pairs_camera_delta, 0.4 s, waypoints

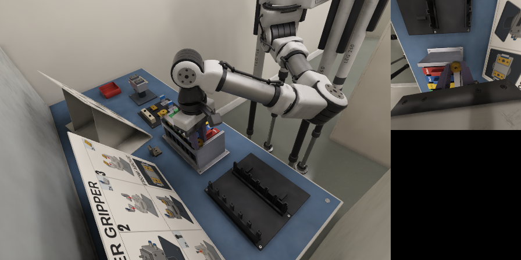R 10 32 556, 12 73 68, -66 57 -49, 24. Base. Camera 535, -12 -72 -68

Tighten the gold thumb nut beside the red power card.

position x=+0 y=+0 z=+0 rotation rx=-0.1 ry=-0.3 rz=-0.3 grip=+14 | base forward=+0 left=+0 turn_left=+0.0
